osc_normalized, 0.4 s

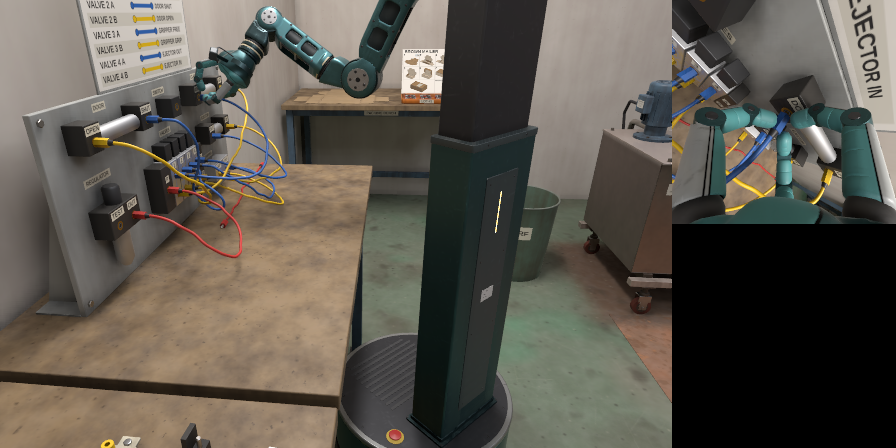R 463 374 1103, 60 55 -58, 80 -44 40, 20, tips 0 -18 137, 15 9 136, -16 9 136. Base. Camera -689 864 1290, 71 -56 -42, -63 -78 -2

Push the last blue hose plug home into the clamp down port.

[-0.057, -0.049, -0.015, 0.109, -0.127, 0.052, 0.73, 0.000, 0.000, 0.000, 0.000, 0.000, 0.000, 0.000, 0.000, 0.000, 0.000, 0.000, 0.000]
